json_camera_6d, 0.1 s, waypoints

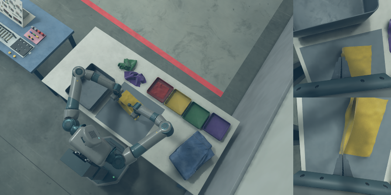R -100 183 2152, -9 38 92, 64 -68 35, 2. L -285 18 2191, -9 38 92, 64 -69 35, 2. Base. Camera 2976, 5 -34 -94
{"right": {"position": [-0.100, 0.183, 2.152], "rotation": [-0.760, -0.623, 0.184, 0.644, -0.682, 0.347], "gripper": 0.002}, "left": {"position": [-0.285, 0.018, 2.191], "rotation": [-0.765, -0.618, 0.180, 0.637, -0.686, 0.352], "gripper": 0.002}, "base": [0.000, 0.000, 0.000]}

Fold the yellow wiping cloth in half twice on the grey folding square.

{"right": {"position": [-0.081, 0.161, 2.164], "rotation": [-0.760, -0.624, 0.183, 0.644, -0.682, 0.347], "gripper": 0.000}, "left": {"position": [-0.265, -0.006, 2.204], "rotation": [-0.896, -0.437, 0.076, 0.423, -0.791, 0.441], "gripper": 0.000}, "base": [0.000, -0.001, 0.000]}
